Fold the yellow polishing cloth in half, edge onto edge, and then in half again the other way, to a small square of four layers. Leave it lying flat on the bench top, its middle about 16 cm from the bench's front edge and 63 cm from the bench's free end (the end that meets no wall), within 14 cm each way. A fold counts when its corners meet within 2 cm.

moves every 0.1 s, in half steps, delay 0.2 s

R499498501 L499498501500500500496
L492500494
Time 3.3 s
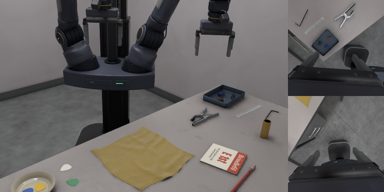C525 R460574519500600500400500503110e413512582 L564583524500600500400500503110e538512598

L481502479497502500485
R497500503 L464506457493506501500
L449510433491510502484
L437512417489512502500
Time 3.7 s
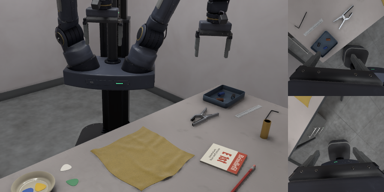C525 R460574519500600500400500503110e414512582 L560584519500600498400500505095e538513595

L434512411489510502489
L431512411489510502500
L430514410489512502489
L433514413486512502500
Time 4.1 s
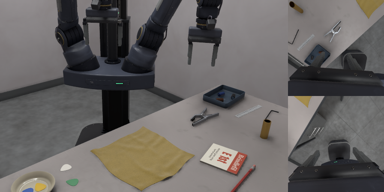C525 R460574519500600500400500503110e413512582 L546587500497600491401498513073e537516582

L433514410486512502489
L433514410486512502500
L431514411489510502494
L435518416489510502500
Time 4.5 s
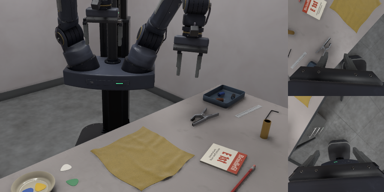C525 R460574519500600500400500503110e413512582 L531591480494598482403498523051e533523569

L437528417489510502496
L442536423489510502500
L442542426489510502496
L447542432489508502500
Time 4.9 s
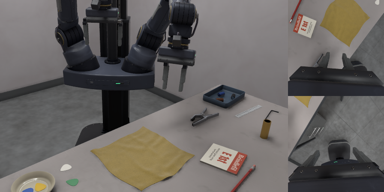C525 R460574519500600500400500503110e413512582 L518597462491596475405499530041e527532554

L449542433489508502500
L459534445490508501500
L471524462
L483510481497502500500
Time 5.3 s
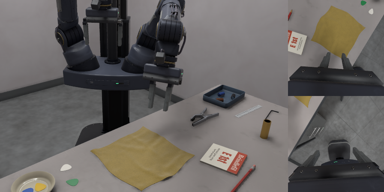C525 R460574519500600500400500503110e413512582 L508605449488595470406499535037e523541546

L492504494
hold
hold
hold
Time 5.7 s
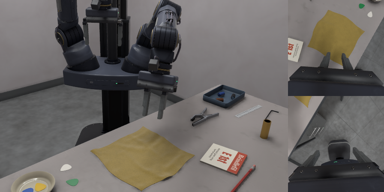C525 R460574519500600500400500503110e413512582 L505608445488594469407500537037e519547541

hold
hold
L498496504
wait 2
L499500501
L497514503
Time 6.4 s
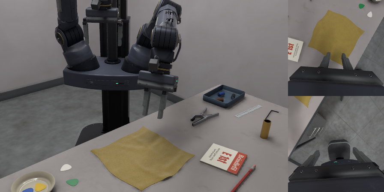C525 R460574519500600500400500503110e413512582 L505607445488594468407500537037e519547542

L496532501
L496552501
L494564500
L494562500
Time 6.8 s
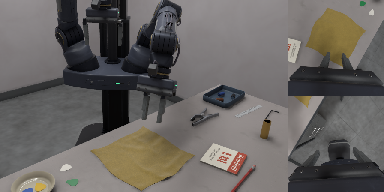C525 R460574519500600500400500503110e413512582 L505612445488594468407500537037e519548541

L497552500
L499538501
L499528501
L497518503
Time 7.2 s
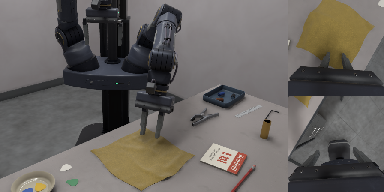C525 R460574519500600500400500503110e413512582 L504626444488594468407500537037e520552539

L500514503
L500512503500500500497
hold
hold
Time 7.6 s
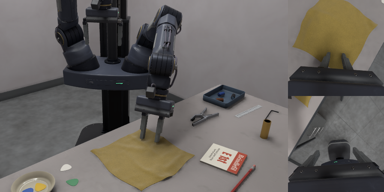C525 R460574519500600500400500503110e413512582 L504628444487594468407500537037e520553539

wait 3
L500508506
L501506510
L507504523501502499503
L512502535
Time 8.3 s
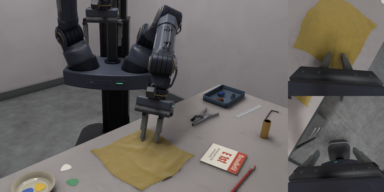C525 R460574519500600500400500503110e413512582 L504628444487594467407500537034e520552539

L517502541
L517502543
L516502545
L516502545500500500497
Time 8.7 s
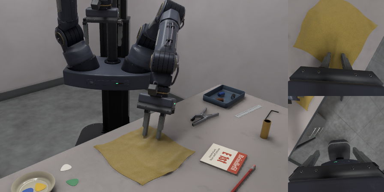C525 R460574519500600500400500503110e413512582 L506628451487594468407500537037e525545544

L517502543
L519502545
L516502545503500500490
L515502543
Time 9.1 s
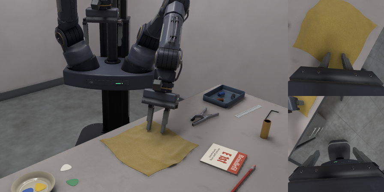C525 R460574519500600500400500503110e413512582 L510628460487594467407500537034e529538550

L513502536501500499510
L510502526
L505502517
L502502509
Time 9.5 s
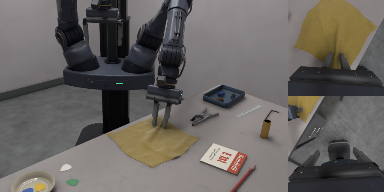C525 R460574519500600500400500503110e413512582 L513628467487594468407500537026e531534554

hold
hold
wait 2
R503504495499498499497 L500488503
R508510485496494498491 L499474501500498500500
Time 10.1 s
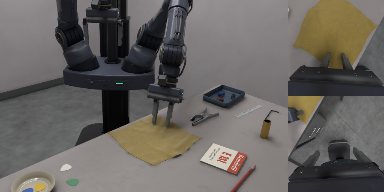C525 R460574519500600500400500503110e413512582 L513628468487594468407500537036e532534555

R514518474493488498500 L499456493497494500500
R521524463490484495486 L504450483496488498500
R522528459490482495500 L507458469493480498500
R521526460489484497494 L509476459492470500500
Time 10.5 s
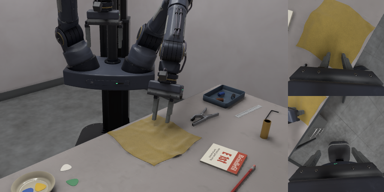C525 R463577515501600497400501497095e416514579 L514621467488593466406501534036e530531557

R521526460489484497500 L510484454489466499500
R521526460489484497494 L511486452487464498500
R522524462490484495500 L513486451490464498500
R522526462490484495494 L513486451490464498500
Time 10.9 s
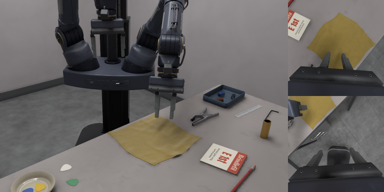C525 R468583505505599490401503484083e419517574 L516617458497591459401503513036e524532554

R521526460489484497500 L513486451487464498500
R521524463489484497494 L513486454487466498500
R522526462490484495500 L514484453487464498500
R521524460492484497494 L513486454487464498500
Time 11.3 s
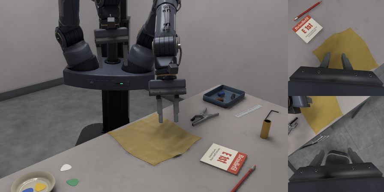C525 R473589496509598483404504472071e421521568 L519614447510587453401504485036e515536548

R522524462489484497500 L511486452487464498500
R522526462489484497493 L513486454489464497500
R524526460490484495500 L512486457490466498500
R524528457490482495491 L512488462490470498500
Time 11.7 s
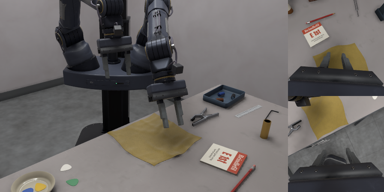C525 R478595487514597478408504460059e424527563 L522611436525583450409502459036e507545541

R528532451488480495500 L510492475493478498500
R533536444485476495491 L504494486494488500500
R535538440485476495500 L502496496497494500500
R533536444485476495496 L500496500499498499500
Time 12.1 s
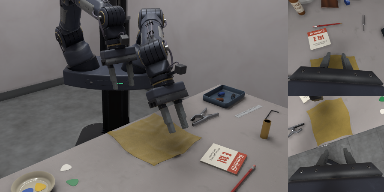C525 R484602477520594473415503447042e427535555 L524609429535580452419500442036e503556536

R525530456488482495500
R516518473490488495500
R506506486
R502500496499498499500 L498498504
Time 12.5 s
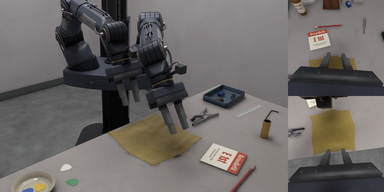C525 R490609466528591468425500434036e430546549 L525609428536580451420500440036e503557536

R500498503
hold
hold
hold
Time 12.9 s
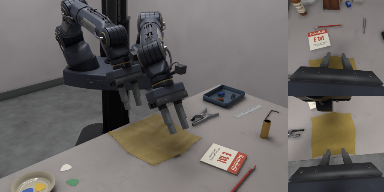C525 R491610464529590468426500433036e430546548 L525609428536580451420500441036e503557536

R498498504
hold
R498496504
hold
hold
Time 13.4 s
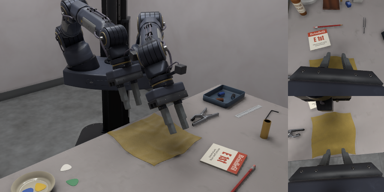C525 R491610465529590468426500433036e430546548 L525609428536580451420500441036e503557536

hold
R501512504 L501512504501500501500
R502528506 L502528506
R504546507 L507546507503500503500
R502554509 L507552507505500503500
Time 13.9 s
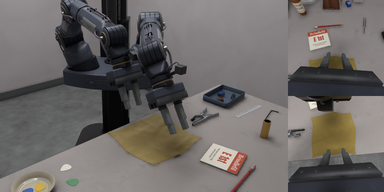C525 R491612465529590468426500433036e430546548 L525611429535580452420500441036e504557535

R502550509 L505550509
R502540506 L502540506501500501500
R501530504 L501530504
R497524503 L500524503
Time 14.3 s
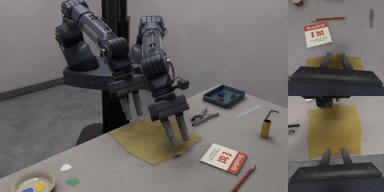C525 R492623466529590468426500433036e431549547 L526622430534582454420500440036e505561534

R497516503 L498516504
R499510501 L498508504
L497504503
hold
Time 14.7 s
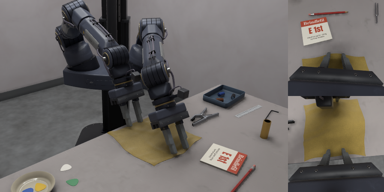C525 R492628466529590468426500433036e431551546 L526627430534582454420500440036e504562534

hold
R499504501500500500490 L500504503501500501490
hold
hold
R497504503500500500495 L497504503500500500496
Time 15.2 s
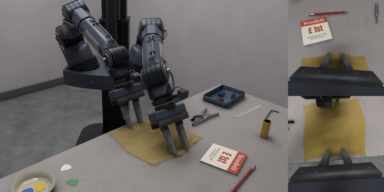C525 R492628466530590467426500433036e431551546 L526627430534582454420500440035e505562533

hold
hold
R499504501501500501500
R499502501501500501490 L497502503501500501490
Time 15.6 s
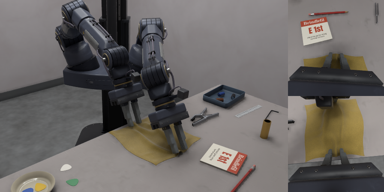C525 R492628466530590467426500433024e431550546 L526627430534582454420500440024e504562534

hold
R498502504
hold
hold
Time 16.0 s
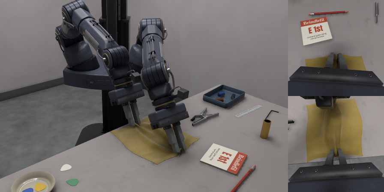C525 R492628466529590467426500433014e431551546 L526627430534582455420500440014e505563533

hold
R498502504500500500493 L500502503500500500493
hold
R499504501
R499504501
R497504503501500501497 L499504501500500500497
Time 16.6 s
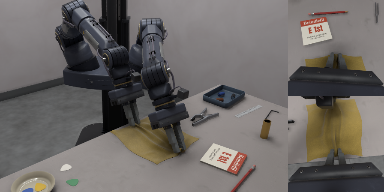C525 R492628466530590467426500433008e431550546 L526627430534582454420500440005e505562533

hold
L497504503500500500504
L498504504500500500495
L500502503
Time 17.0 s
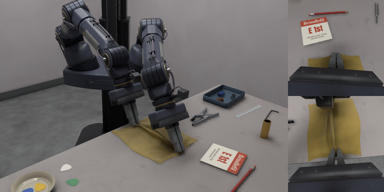C525 R492628466529590467426500433007e431551546 L526627430534582454420500440002e504562534

R500502503
hold
hold
R497502503
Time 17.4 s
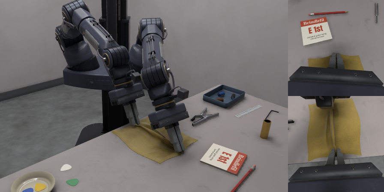C525 R492628466529590467426500433007e431551546 L526627430534582454420500440002e504562534

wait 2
R497500503 L497500503
hold
R499498501 L500498503
R499490501 L499490501
R496482501 L497482500
R493464498 L492466497
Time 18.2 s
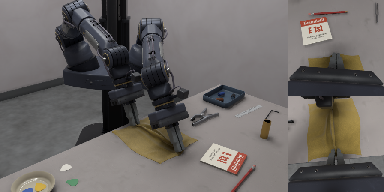C525 R492627466529590468426500433007e431551546 L526627430534582454420500440002e504562534

R490452495 L490452495
R489446491497500503500 L488446492498500504500
R487446488494500505500 L486444491492498509500
R483442483488500511500 L482442486485496516500
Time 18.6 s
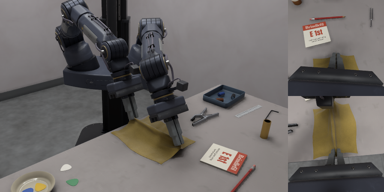C525 R490618465528590467426499433007e430548547 L524618428533583454420499440002e505562533

R480440483485500516500 L478438482480496520500
R481442482485500519500 L480442480479496524500
R481446482485500516500 L483448483479496524500
R485458486488500513500 L487458488483498517500
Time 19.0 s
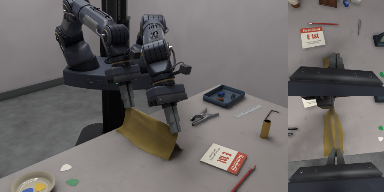C525 R487606461519589458427485434007e433544550 L521606424523580445423480439002e507558535

R489470491492500509500 L489470494489498512500
R495488497496500504500 L495486497
L497494500497500503500
hold
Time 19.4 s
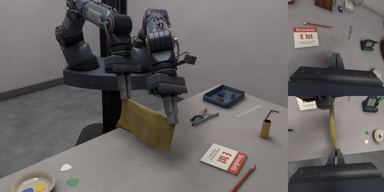C525 R485600458513587453428475435007e434543552 L519599422516577438427467440002e508555536

hold
hold
hold
hold
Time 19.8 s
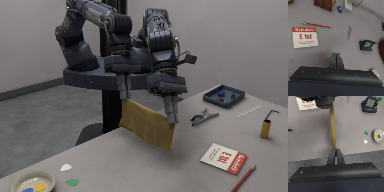C525 R485600458513587453428475435007e434543552 L519599421515577438427466441002e508554537

L498500504
hold
hold
hold
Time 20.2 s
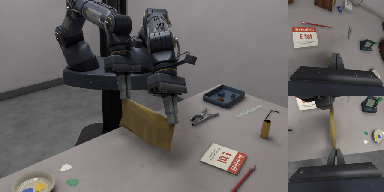C525 R485600458513587453428475435007e434543552 L519600422515577438427467440002e508554537

hold
hold
hold
hold
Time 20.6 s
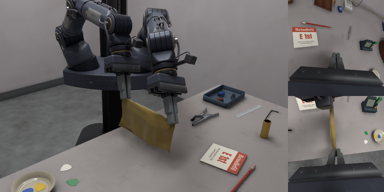C525 R485600458513587453428475435007e434543552 L519600422515577438427467441002e508554537

R504504507497500503500 L504504507
R512512513494500505500 L513512515497500503500
R527524524491500511500 L527522524496500504500
R535532530488500513500 L535530530494500505500
R542540535486500515500 L539538535494500508500
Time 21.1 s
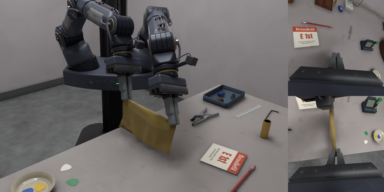C525 R487602460510586450429471436007e438542554 L521602423515576437427465441002e511549540

R540542536486500515500 L542542538492500509500
R540542539489500512500 L542542538492500509500
R539542538490500509500 L539542540492500509500
R538540536493500507500 L536540537493500507500
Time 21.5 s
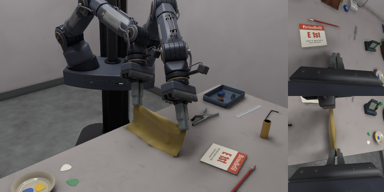C525 R496611467501582442433458439007e449543561 L530611430510574433430458443002e519542545

R535536536 L535536536496500504500
R533532535499500501500 L533532535
R528528531 L531526532
R527522530 L527520527
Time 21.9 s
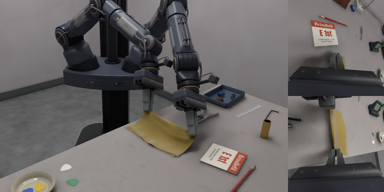C525 R504620474498579439435452441007e457546566 L538620438507571430432452445002e528540548

R524516527 L524516524
R516508518 L516508518
R509504510500500500511 L511504512500500500516
R504500507 L502500506
